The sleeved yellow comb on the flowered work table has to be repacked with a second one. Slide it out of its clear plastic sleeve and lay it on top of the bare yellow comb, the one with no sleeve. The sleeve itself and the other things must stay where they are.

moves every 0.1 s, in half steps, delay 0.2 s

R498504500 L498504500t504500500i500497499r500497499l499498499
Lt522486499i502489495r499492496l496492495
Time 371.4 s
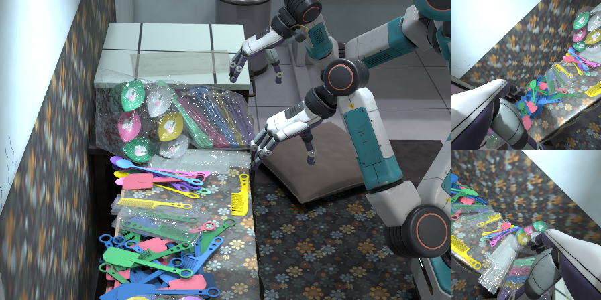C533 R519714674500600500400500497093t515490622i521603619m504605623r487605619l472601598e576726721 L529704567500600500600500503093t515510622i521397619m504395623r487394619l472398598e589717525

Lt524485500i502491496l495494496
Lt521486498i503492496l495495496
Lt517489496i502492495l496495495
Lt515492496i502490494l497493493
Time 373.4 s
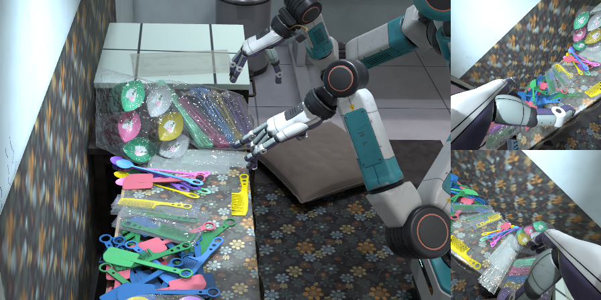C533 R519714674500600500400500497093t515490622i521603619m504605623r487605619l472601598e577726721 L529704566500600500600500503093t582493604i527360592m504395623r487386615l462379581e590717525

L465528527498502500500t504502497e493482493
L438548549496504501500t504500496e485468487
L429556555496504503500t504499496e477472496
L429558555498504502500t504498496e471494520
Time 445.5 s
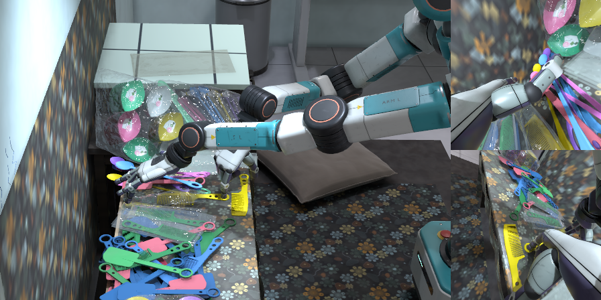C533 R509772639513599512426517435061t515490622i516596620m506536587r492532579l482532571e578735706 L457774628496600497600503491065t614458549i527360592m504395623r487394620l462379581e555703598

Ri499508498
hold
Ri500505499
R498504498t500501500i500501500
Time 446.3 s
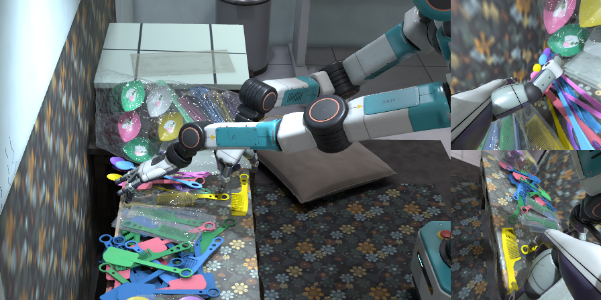C533 R509767639512599512429517432063t515492622i515602619m506536587r492532579l482532571e576733707 L457774628496600497600503491066t614458549i527360592m504394623r487394620l462379581e555703598

R483512487493464504500t500510495i500490496
R481512487493464504500t500511488i500490491
R482512489493466504500t500510487i500490486
R482512489492466502500t501510489i501490487
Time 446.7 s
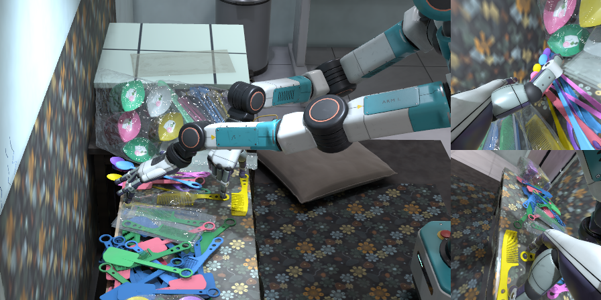C533 R505769636507599509449511414044t515504621i515590621m506536587r492532579l482532571e573730705 L457774628496600497600503491066t614458549i527360592m504394623r487394620l462379581e555703598

R482510489494464501500t501506494i502491492
R482512489495464503500t501505497i501497497
R482512489493464504500t500504498i500497499
R481512487493466504500t500503500i500496499m500500499r500499499
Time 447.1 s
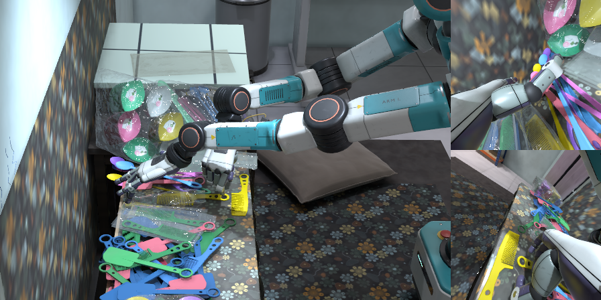C533 R502770634504600505471506404026t516516607i516578607m506536587r492532579l482532571e568727701 L457774628496600497600503491066t614458549i527360592m504394623r487394620l462379581e555703598

R486508491495476503500t500501500i500499500m500501500r500500499
R493506497t500502499i500498499m500501500
Rt500501499i500501500m500500501
hold
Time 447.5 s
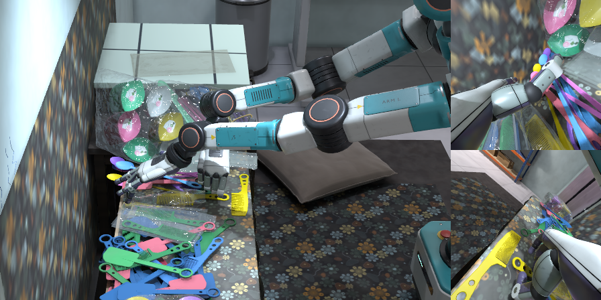C533 R498772631500600500497500400019t516521606i517574605m506536586r492531578l482532571e564724695 L457774628496600497600503491066t614458549i527360592m504394623r487394620l462379581e555703598

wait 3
R496506501
hold
hold
R500522500
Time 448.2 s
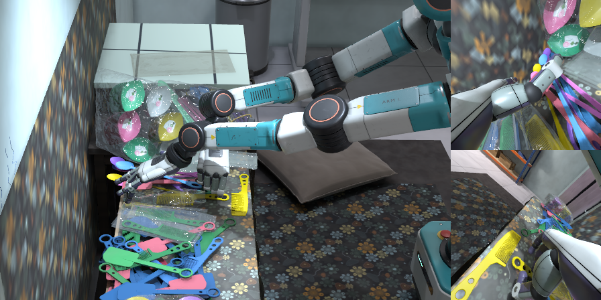C533 R498772631500600500499500400019t516522605i517575605m506536587r492532578l482532570e564724695 L457774628496600497600503491066t614458549i527360592m504394623r487394620l462379581e555703598

R502536500
R500534500
R496522501
R498514500
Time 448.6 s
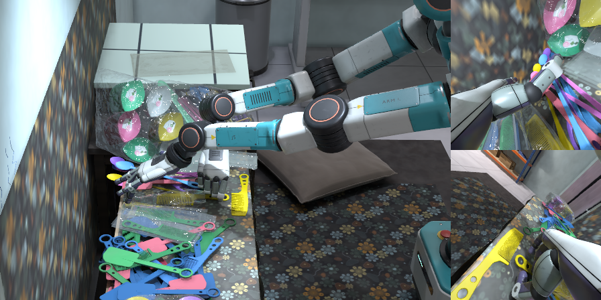C533 R499776631500600500499500400019t516522605i517575605m506536587r492532578l482532570e565725694 L457774628496600497600503491066t614458549i527360592m504394623r487394620l462379581e555703598

R498510500
hold
Ri499500501
Rt501501499i500499501
Rt501505499i500496501
hold
Rt500504500i500496501
